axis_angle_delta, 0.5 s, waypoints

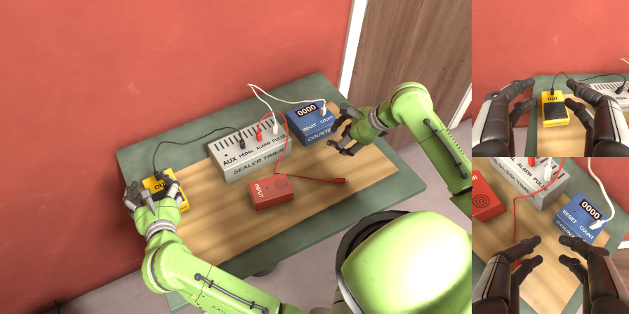R 526 -127 113, 50 24 -83, 67 -72 20, 27, tips 19 -21 147, 18 21 146, -18 21 146, -18 -21 146. L 572 376 210, 94 -13 -32, -14 -99 0, 49, tips 18 33 147, 18 -32 147, -18 -33 147, -18 32 147. Base. Camera 25 379 956, 56 -23 -80, -47 -88 -8

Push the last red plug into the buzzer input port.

right position: -4.1 3.2 -2.9; rotation: -0.50 0.75 0.42 26.0; gripper: 2.6; thumb: 0.0 0.0 0.0; index: 0.0 0.0 0.0; middle: 0.0 0.0 0.0; ring: 0.0 0.0 0.0
left position: 0.0 0.0 0.0; gripper: 5.0; thumb: 0.0 0.0 0.0; index: 0.0 0.0 0.0; middle: 0.0 0.0 0.0; ring: 0.0 0.0 0.0
base: 0.0 0.0 0.0
